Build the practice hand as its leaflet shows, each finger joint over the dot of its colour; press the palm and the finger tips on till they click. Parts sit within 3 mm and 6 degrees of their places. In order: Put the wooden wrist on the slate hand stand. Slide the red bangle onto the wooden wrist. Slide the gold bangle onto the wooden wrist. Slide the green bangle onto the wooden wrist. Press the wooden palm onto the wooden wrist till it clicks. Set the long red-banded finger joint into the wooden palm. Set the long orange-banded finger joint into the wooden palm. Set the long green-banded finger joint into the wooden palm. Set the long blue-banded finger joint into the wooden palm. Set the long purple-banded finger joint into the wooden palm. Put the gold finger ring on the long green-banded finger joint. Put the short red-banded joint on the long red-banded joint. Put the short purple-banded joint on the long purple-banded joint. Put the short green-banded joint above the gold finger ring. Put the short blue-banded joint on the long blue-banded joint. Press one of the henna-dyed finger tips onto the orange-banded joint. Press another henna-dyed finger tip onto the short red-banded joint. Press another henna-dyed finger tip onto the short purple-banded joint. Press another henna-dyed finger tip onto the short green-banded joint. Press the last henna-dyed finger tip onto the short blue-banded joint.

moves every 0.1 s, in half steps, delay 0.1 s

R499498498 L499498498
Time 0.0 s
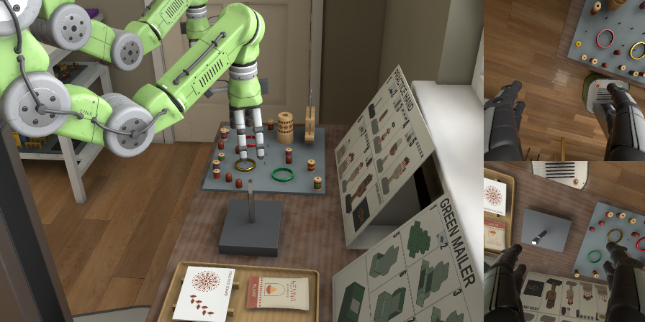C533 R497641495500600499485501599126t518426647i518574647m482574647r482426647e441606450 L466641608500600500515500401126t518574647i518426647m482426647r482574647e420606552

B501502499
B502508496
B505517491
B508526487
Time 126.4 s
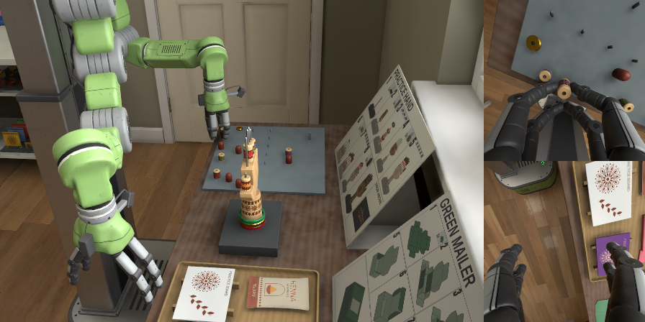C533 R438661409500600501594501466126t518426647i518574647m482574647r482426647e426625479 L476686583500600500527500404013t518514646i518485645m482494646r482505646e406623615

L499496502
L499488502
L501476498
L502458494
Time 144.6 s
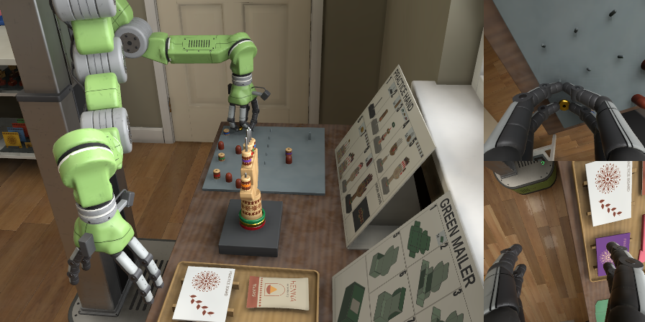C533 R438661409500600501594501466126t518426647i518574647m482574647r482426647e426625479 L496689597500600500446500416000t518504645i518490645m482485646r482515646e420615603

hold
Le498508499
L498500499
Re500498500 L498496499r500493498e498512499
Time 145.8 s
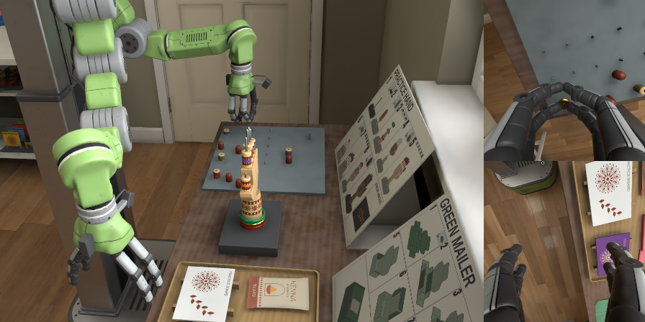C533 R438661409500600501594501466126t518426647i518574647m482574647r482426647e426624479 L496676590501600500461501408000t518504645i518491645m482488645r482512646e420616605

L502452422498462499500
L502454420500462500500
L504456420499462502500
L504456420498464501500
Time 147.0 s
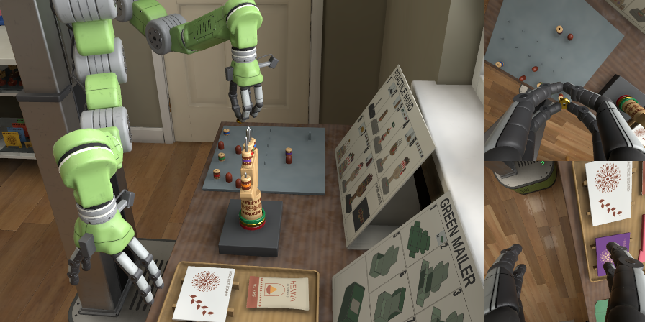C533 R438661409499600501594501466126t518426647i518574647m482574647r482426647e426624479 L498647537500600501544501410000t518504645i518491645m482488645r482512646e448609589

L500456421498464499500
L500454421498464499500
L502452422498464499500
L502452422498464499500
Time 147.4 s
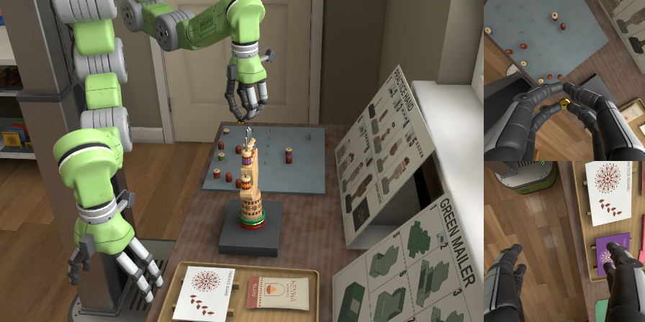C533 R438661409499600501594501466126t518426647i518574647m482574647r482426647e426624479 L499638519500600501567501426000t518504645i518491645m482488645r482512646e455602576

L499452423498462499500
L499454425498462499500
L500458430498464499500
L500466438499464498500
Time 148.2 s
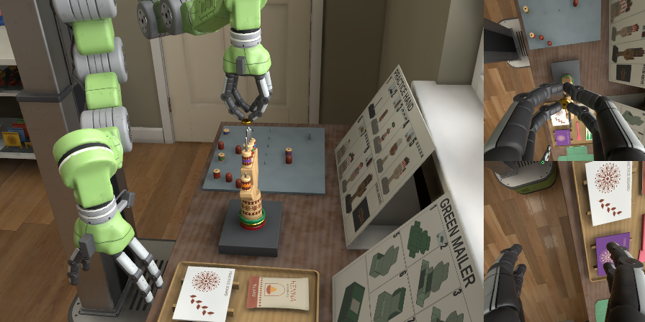C533 R438661409499600501594501466126t518426647i518574647m482574647r482426647e425624480 L499621488500600501597500474000t518504645i518491645m482488645r482512646e464584551

L501496488498490499500e503492490
hold
hold
hold
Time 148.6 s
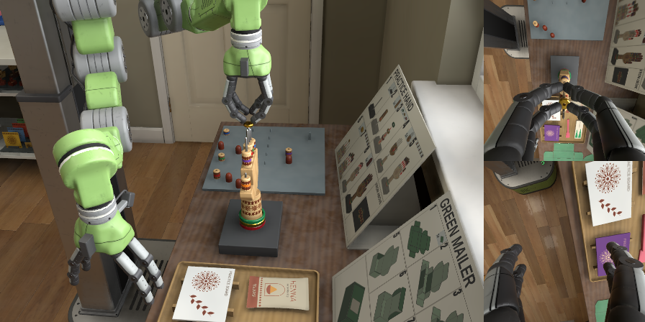C533 R438661409499600501594501466126t518426647i518574647m482574647r482426647e425624480 L499621484500600501599500485000t518504645i518491645m482488645r482512646e464582549

hold
L497498503
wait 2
L498496501507500498500
L496494501511500497500
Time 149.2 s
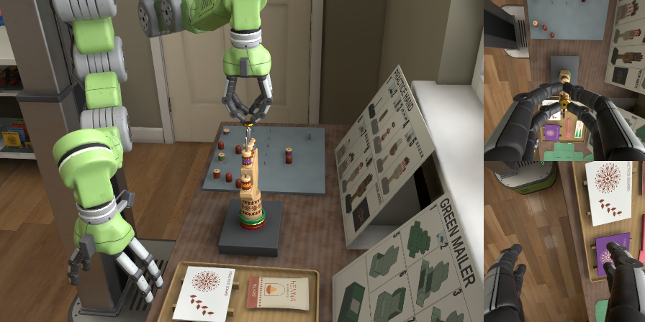C533 R438661409499600501594501466126t518426647i518574647m482574647r482426647e425624480 L499620484500600500599500485000t518504645i518491645m482488645r482512646e464582549

L496498499509500496500
L498506501
L499508504
L499506504
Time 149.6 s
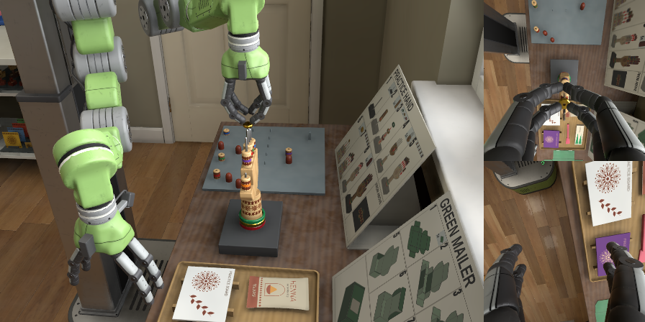C533 R438661409499600501594501466126t518426647i518574647m482574647r482426647e425624480 L499621484502600507599499485000t518504645i518491645m482488645r482512646e464579546

L499504504
L499504504
hold
hold
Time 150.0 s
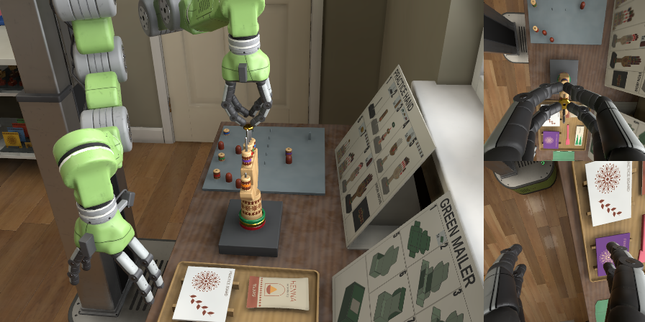C533 R438661409499600501594501466126t518426647i518574647m482574647r482426647e425624480 L499622484502600507599499485000t518504645i518491645m482488645r482512646e464581547

hold
L497510503
L497522503
L499530502
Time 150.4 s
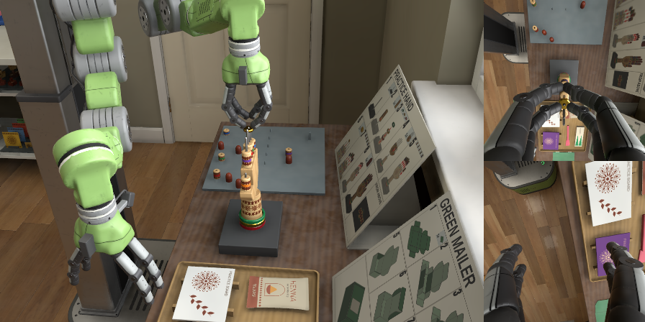C533 R438661409499600501594501466126t518426647i518574647m482574647r482426647e425624480 L499624484502600507599499485000t518504645i518491645m482488645r482512646e464581547

L499532502
L499526504e499514504
L497514503e499504504
L497506503t500503500i500500499m500500499r500499499e499502502
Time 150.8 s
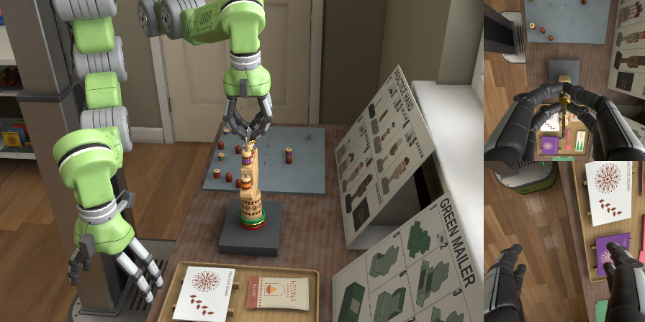C533 R438661409499600501594501466126t518426647i518574647m482574647r482426647e425624480 L499630484502600507599499485000t518504645i518491645m482488645r482512646e464586547

Lt500513501i500491500m500493500r500506500
Lt500518501i500485501m500488501r500511501
Lt500516502r500512502
Lt500508501r500509501
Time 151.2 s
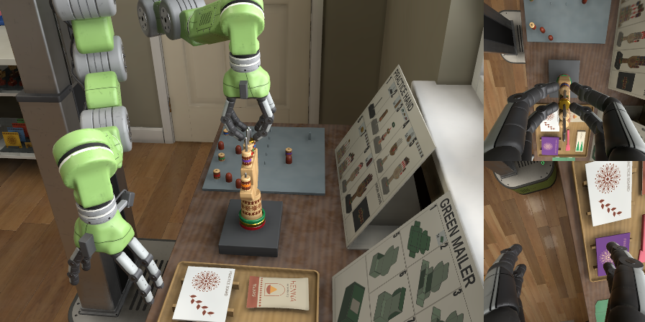C533 R438661409499600501594501466126t518426647i518574647m482574647r482426647e425624480 L499631485502600507599499485021t518519646i518482646m482481646r482519646e464586547

Lt500503500r500504500
Lr500501500
hold
hold
L499486502
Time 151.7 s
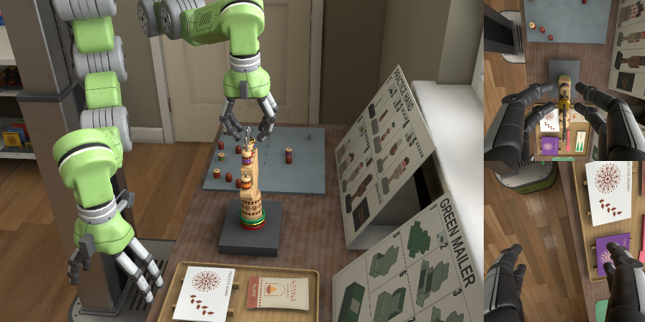C533 R438661409499600501594501466126t518426647i518574647m482574647r482426647e425624480 L499631485502600507599499485031t518524646i518477646m482477646r482524647e464586547

L498470501
L498454501
L495446505500502500500t500501500i500499500m500499500
L487458517498516501500
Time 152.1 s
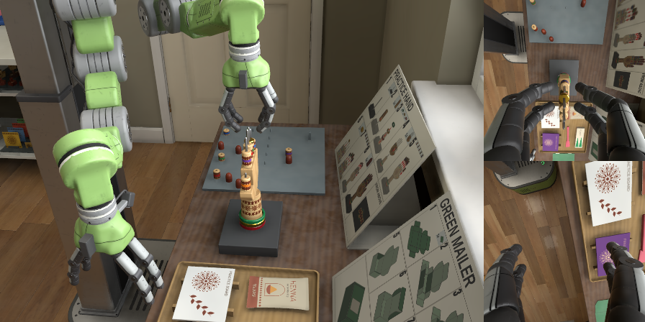C533 R438661409499600501594501466126t518426647i518574647m482574647r482426647e425624480 L499624484502600506599499485031t518524646i518476646m482477646r482524647e464582547

L479484532498530501500
L470520550499536502500
L463548563499538502500
L460570568499540502500
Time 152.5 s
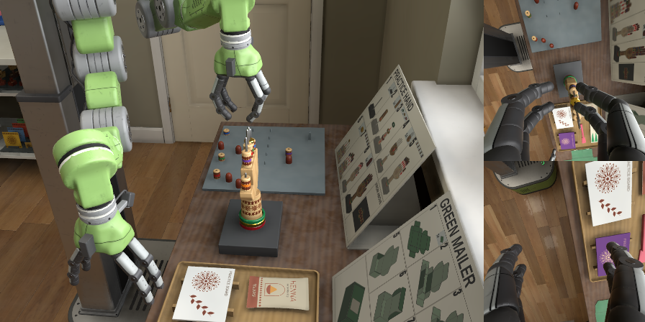C533 R438661409499600502594501466126t518426647i518574647m482574647r482426647e425624480 L494624492502600504593499464033t518525646i518476646m482476646r482524647e460581554

Re501498498 L460582566501540502500e465576563
L461590564501538502500
L461592564499538502500
L461590562499538502500
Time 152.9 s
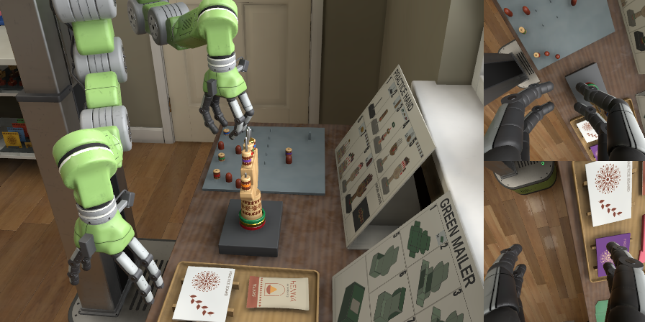C533 R438661409500600502594501466126t518426647i518574647m482574647r482426647e425624480 L486641506502600503579500439033t518525646i518476646m482476646r482524647e452597569

L461590562501538502500
L463588563499538502500
L463588563499538502500
L467580555499536502500
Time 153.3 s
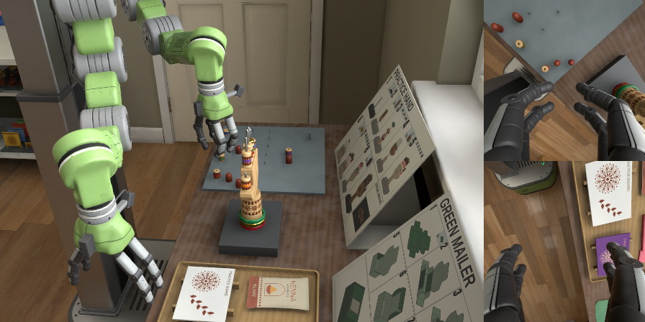C533 R438661409500600502594501466126t518426647i518574647m482574647r482426647e425624480 L478661519502600501558500418033t518525646i518476646m482476646r482524647e444609585

L473572549499536502500
L479558540499538502500
L483546533498536501500
L488530522498520501500
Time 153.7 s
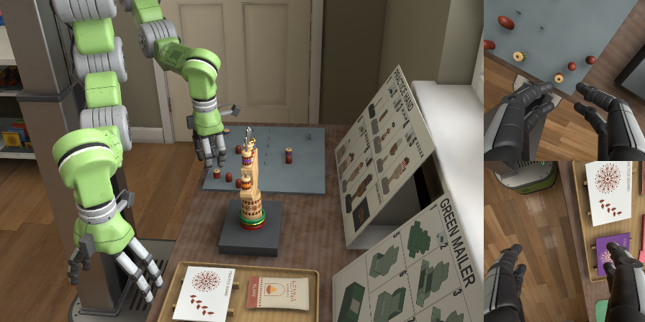C533 R438661409500600501594501466126t518426647i518574647m482574647r482426647e425624480 L473675529501600501533500405033t518525646i518476646m482476646r482524647e438615596

L492518514500506500500
L496508507
hold
hold
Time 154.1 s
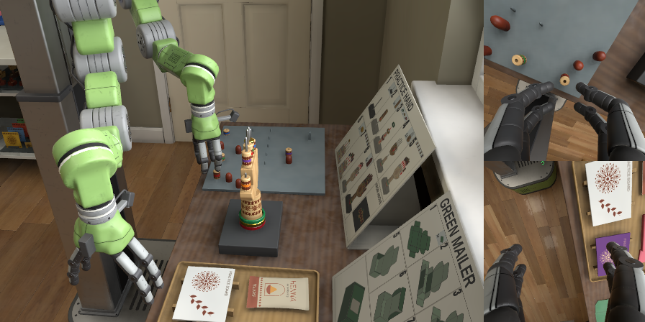C533 R438661409500600501594501466126t518426647i518574647m482574647r482426647e425624480 L471679531500600500527500404033t518525646i518476646m482476646r482524647e436616600

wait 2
L499508502t500498500i500502500m500502500r500498500
L501520502t500497499i500504499m500504499r500495499
L501526502t500499500i500501500m500501500r500499500
L500526500t500498500i500503500m500503500r500496499
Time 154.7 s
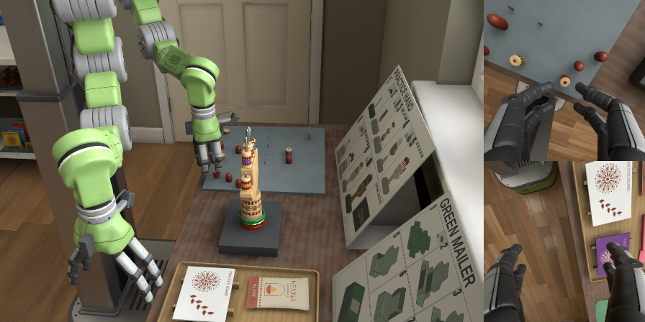C533 R438661409500600501594501466126t518426647i518574647m482574647r482426647e425624480 L471681531500600500527500404031t518524646i518476646m482477646r482523647e436617600

L498520501t500495499i500507498m500507498r500492498
L499512502t500499500i500501500m500501500r500499500
L499506502t500502501i500498501m500497501r500504501
Lt500503501
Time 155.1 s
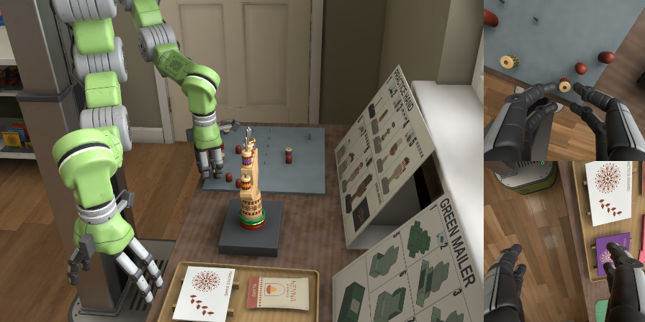C533 R438661409499600501594501466126t518426647i518574647m482574647r482426647e425624480 L472686531500600500527500404022t518520646i518482645m482482645r482517645e437619599

hold
Lt500497500i500502500m500502500r500498500
Lt500495500i500505500m500505500r500495500
Lt500495500
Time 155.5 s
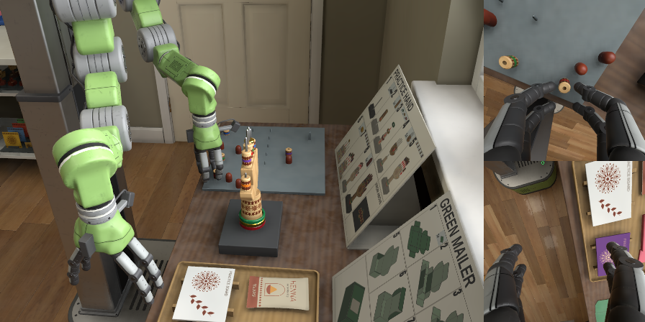C533 R438661409500600501594501466126t518426647i518574647m482574647r482426647e425624480 L472686531500600500527500404027t518522647i518479647m482478647r482522646e437619599

Lt500495500i500505500m500505500r500495500
Lt500495500i500505500m500505500r500495500
Lt500495500i500505500m500505500r500495500
Lt500501500i500501500m500505500r500495500
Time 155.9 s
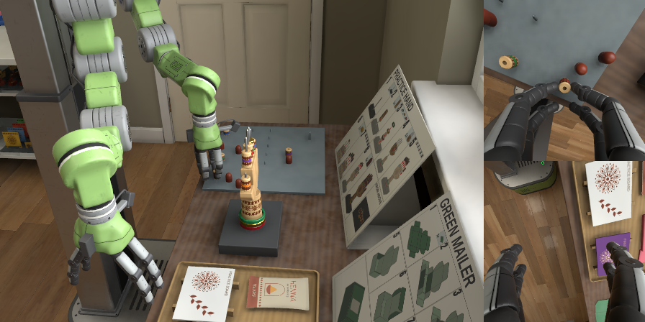C533 R438661409500600501594501466126t518426647i518574647m482574647r482426647e425624480 L472686531501600500527500404015t518515647i518484647m482485647r482515646e437619599

Li500500499m500505500r500495500
Lt500501499m500505500r500495500
Lm500505500r500495500
Lm500505500r500495500
